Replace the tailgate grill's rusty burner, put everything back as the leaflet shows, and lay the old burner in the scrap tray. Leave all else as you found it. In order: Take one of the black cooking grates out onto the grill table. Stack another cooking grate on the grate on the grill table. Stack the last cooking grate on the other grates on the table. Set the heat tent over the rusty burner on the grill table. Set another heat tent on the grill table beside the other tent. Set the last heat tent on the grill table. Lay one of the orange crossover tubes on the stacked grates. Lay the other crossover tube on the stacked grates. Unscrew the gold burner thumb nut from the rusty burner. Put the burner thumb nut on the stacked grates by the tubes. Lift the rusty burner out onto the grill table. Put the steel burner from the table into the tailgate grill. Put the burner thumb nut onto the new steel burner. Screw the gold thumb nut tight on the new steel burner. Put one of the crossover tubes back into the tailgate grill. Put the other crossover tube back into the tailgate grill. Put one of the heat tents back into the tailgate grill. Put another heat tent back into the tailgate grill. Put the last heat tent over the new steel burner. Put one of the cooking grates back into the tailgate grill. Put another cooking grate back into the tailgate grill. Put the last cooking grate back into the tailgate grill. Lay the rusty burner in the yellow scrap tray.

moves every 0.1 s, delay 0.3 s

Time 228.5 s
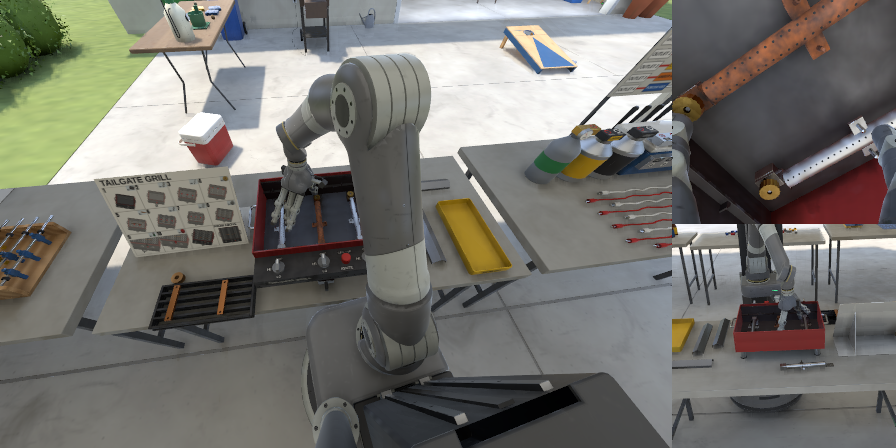C556 R467665384496599491453490412153t500407676i530625657m500590678r470625657e512539320 E485555

hold
hold
R500501500
R500502500
R500502500
R500502500
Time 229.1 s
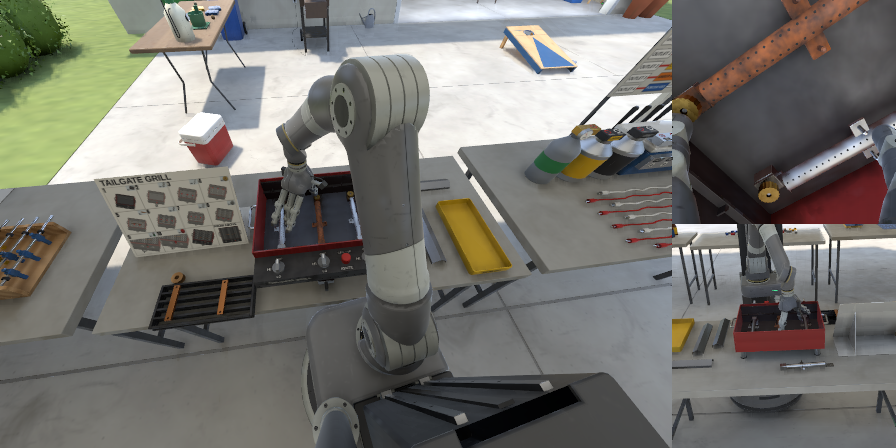C556 R467665384496599491453490412153t500407676i530625657m500590678r470625657e512539320 E485555

R500503500
R500503500
R499501498
R499501496
R499501495
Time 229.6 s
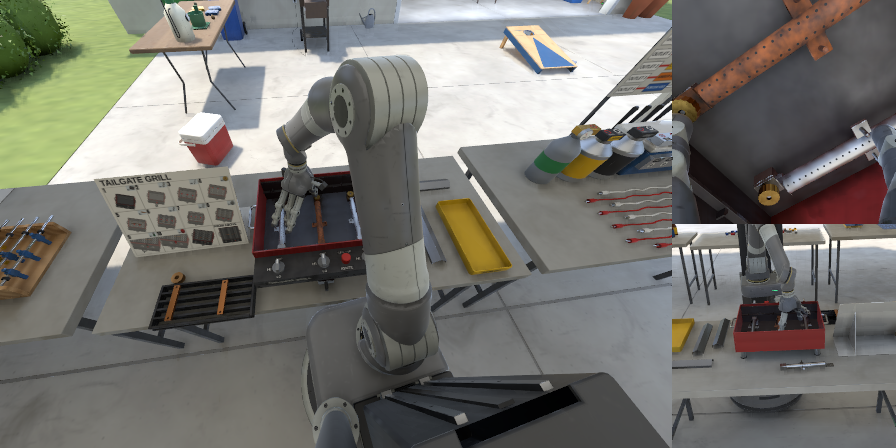C556 R467667384496600491453490412153t500407676i530625657m500590678r470625657e512540321 E485555

R500501495
R501501495t500502501
R502501496
R503501497499500501500
R504500497t500503502
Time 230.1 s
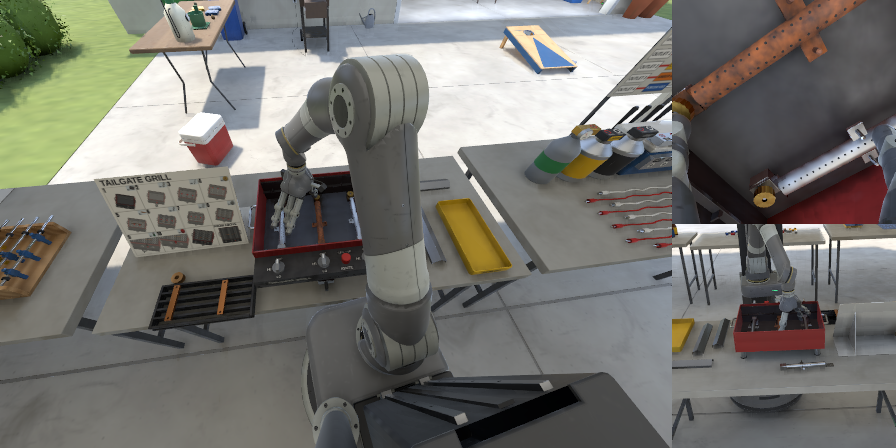C556 R467667382496600491453491412153t500406675i530625657m500590678r470625657e512539320 E485555

R505500498t500504502
R505501499
R505501500
R506501501t500503501
R506501502
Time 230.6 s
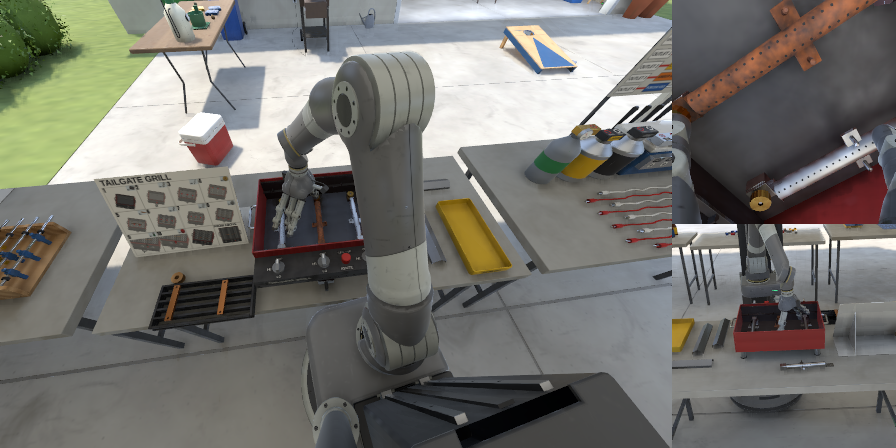C556 R468667380495600491453490412153t500407676i530625657m500590678r470625657e513538318 E485555

R505501503
R503502504
R503502504t500499499
R503502504t500498499
R502502505t500496499
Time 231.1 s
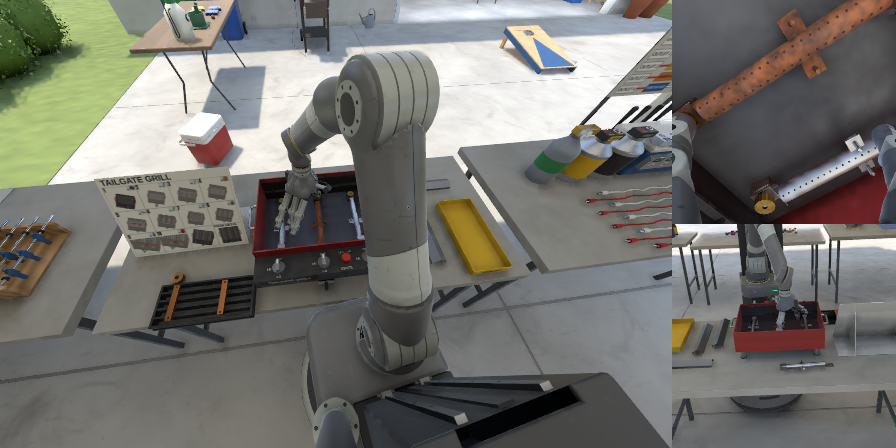C556 R471667381495600491454490412153t500410677i530625657m500590678r470625657e514538319 E485555

R501502506
R499502505t500496498
R498502504
R497502505t500497498
R497501505t500497499
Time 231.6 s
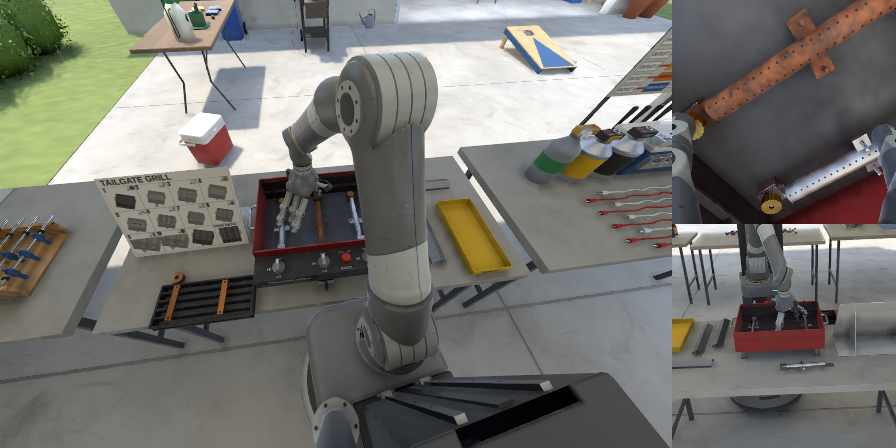C556 R471667383496600492453490412153t500409677i530625657m500590678r470625657e514538320 E485555

R496501503
R496501501
R496500501
R495500500t500502500
R495500499t500502501
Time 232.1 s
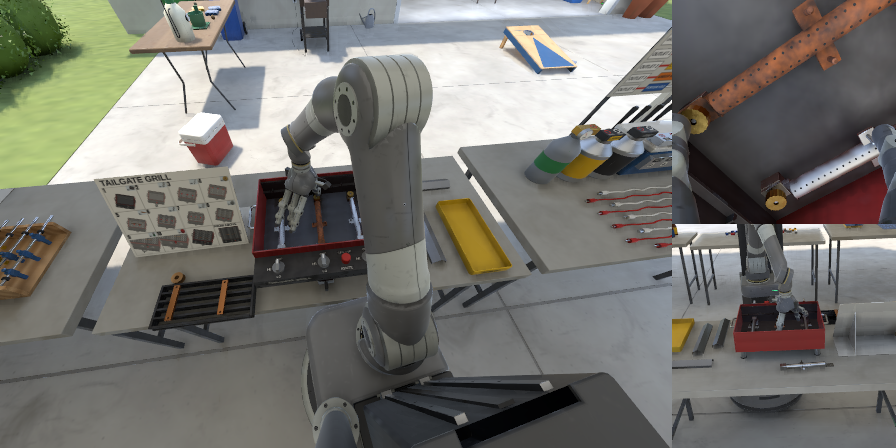C556 R469667385496600491453490412153t500405675i530625657m500590678r470625657e513539321 E485555

R496500498t500503501
R497501497t500503501
hold
Rt500504502
hold
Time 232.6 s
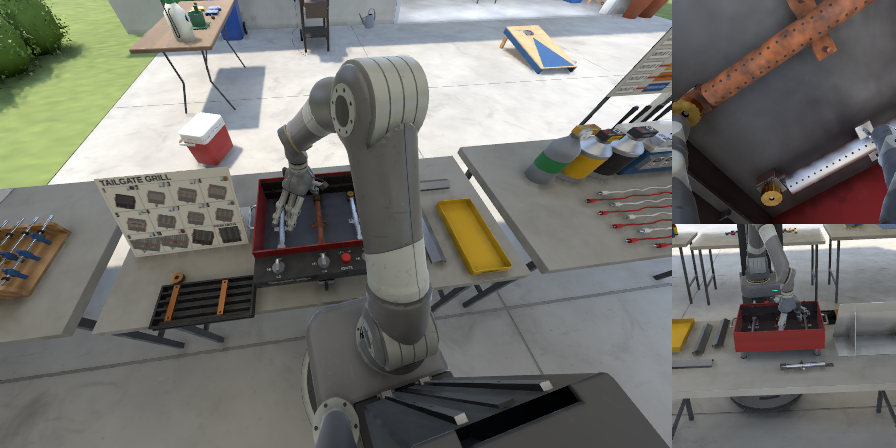C556 R467667384496599491453490412153t500405675i530625657m500590678r470625657e512540321 E485555

hold
R500501499t500504502
R500502499
R500503499
R501504499
R501504499t500504502
R500505499
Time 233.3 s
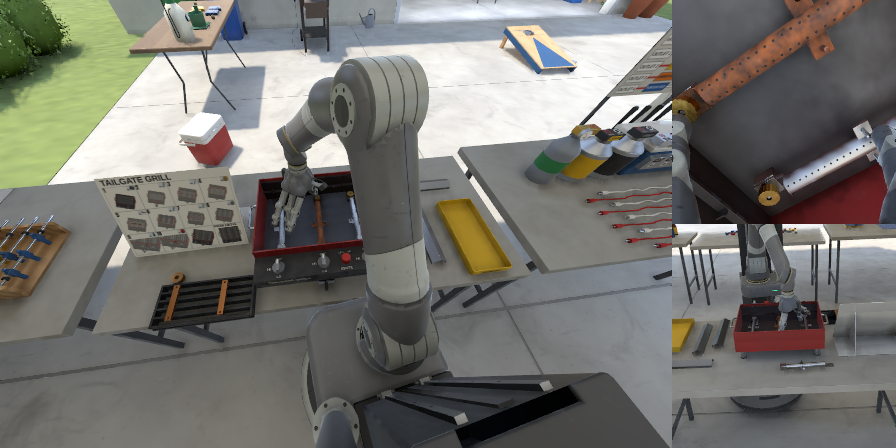C556 R467667384496600492453491412153t500406675i530625657m500590678r470625657e512539321 E485555

hold
Rt500505502
hold
hold
R500504498
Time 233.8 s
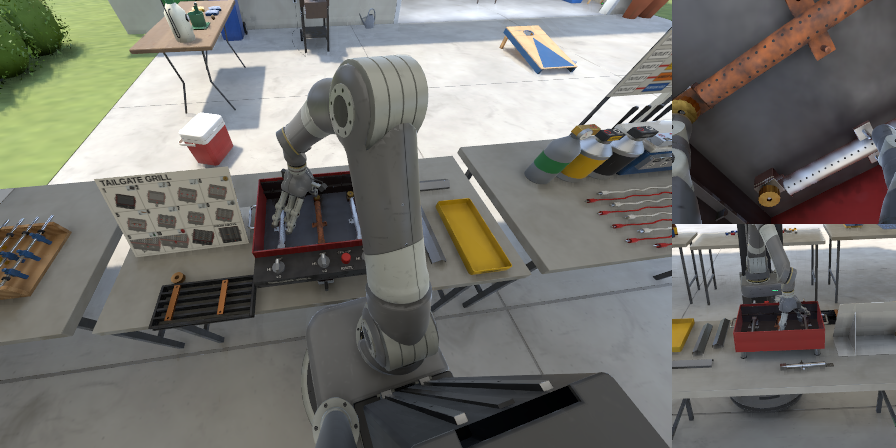C556 R467667384496600493453492412153t500407676i530625657m500590678r470625657e512539321 E485555

R499503496t500505502
R498503495
R499504495
R500503495t500507503
R500503495
R501503495t500508503
R501503495t500509504
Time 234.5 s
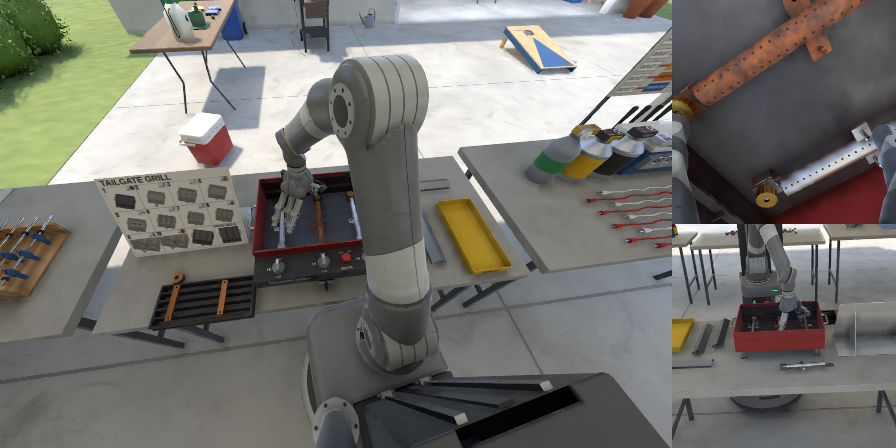C556 R467668383496600493453492412153t500405675i530625657m500590678r470625657e512539320 E485555

Rt500509504
Rt500509504
hold
Rt500509504
Rt500510504
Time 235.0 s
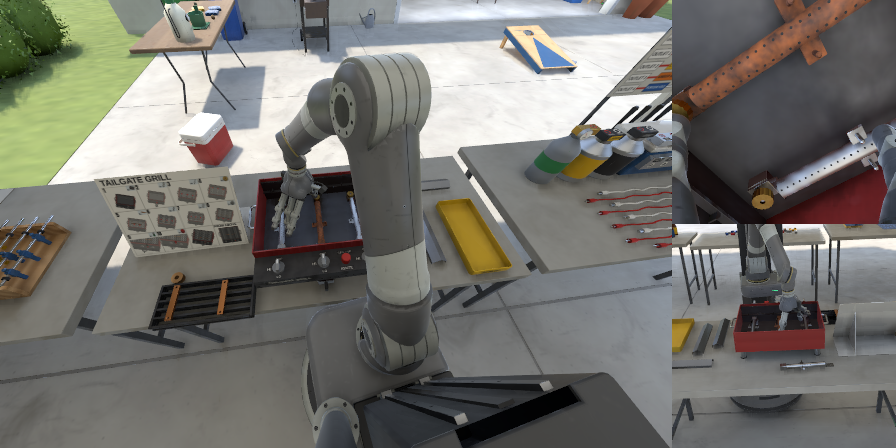C556 R467667382496600493453492412153t500406675i530625657m500590678r470625657e512538319 E485555

R501503496
R502504495
R503504495
R503504496
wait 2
R503504496
R505503496
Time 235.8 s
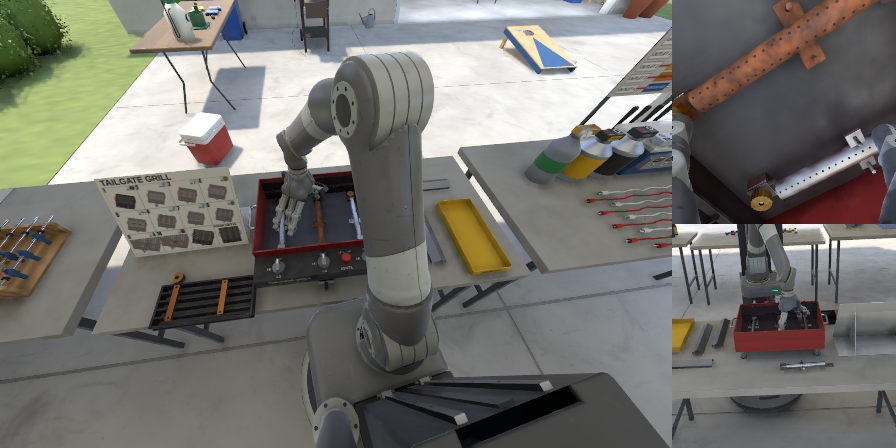C556 R468667381496600493454492412153t500408676i530625657m500590678r470625657e513538318 E485555

R506503497
R506504499
R506504499t500506503
R506504500t500505502
R506505501t500504502
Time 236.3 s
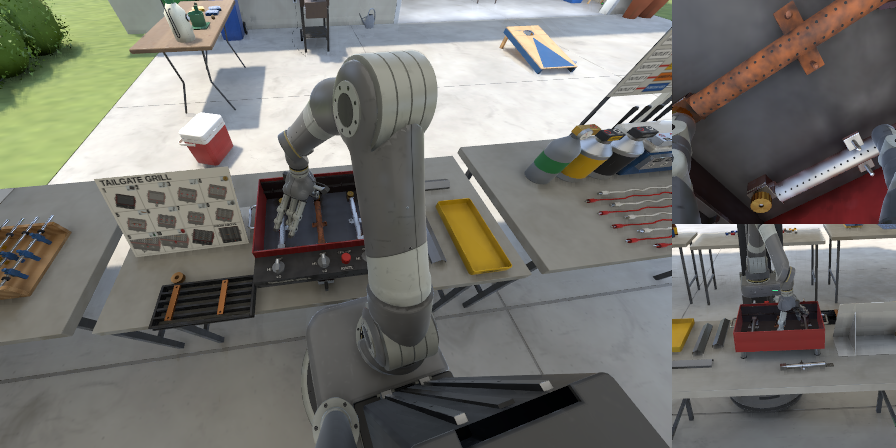C556 R469667380496600493454492411153t500410677i530625657m500590678r470625657e513537318 E485555

R505505502t500502501
R505505503
R504505504t500499499
R504506504t500497498
R503506504t500494498
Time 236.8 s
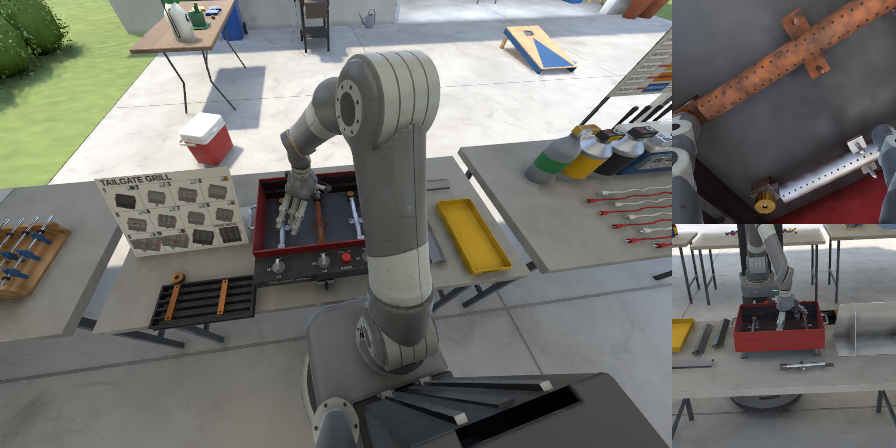C556 R471667382496600494454492411153t500413679i530625657m500590678r470625657e514537318 E485555

R501506505t500492497
R500506505t500492497
R498505504t500493497
R497504504497500501500t500493497
R497504505
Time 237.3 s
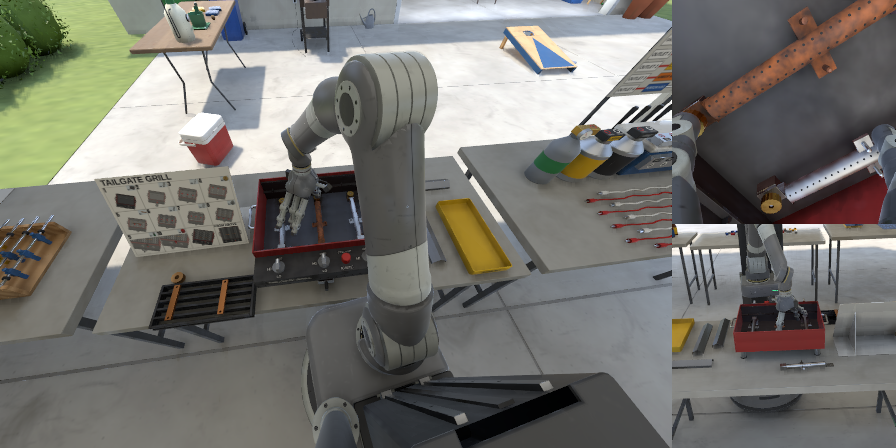C556 R471667383496600493453492412153t500411678i530625657m500590678r470625657e513538320 E485555

R497504503t500495497
R496504501t500497498
R496503500
R496503499
R496502498t500502501
